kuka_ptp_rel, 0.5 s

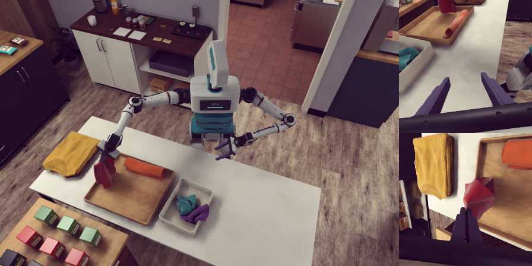R joints -65 115 60 56 -109 88 13, 461 -726 268, -6 -51 -86, 40 78 -49, 3. L joints 61 57 -87 129 83 -36 -25, 326 15 132, 4 -77 -64, -100 -5 0, 77. Torso joints 403. Base. Camera 1452 -110 1721, -64 0 -77, 1 100 -1

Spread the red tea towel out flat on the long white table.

R: PTP_REL {A1 0.68, A2 -0.88, A3 -0.39, A4 0.72, A5 -0.46, A6 0.29, A7 0.40}
R: GRIP(0.0)
L: PTP_REL {A1 -0.18, A2 0.56, A3 0.03, A4 0.41, A5 -0.54, A6 0.23, A7 0.58}
SET_base({forward 0.0, left 0.0, turn_left 0.77})
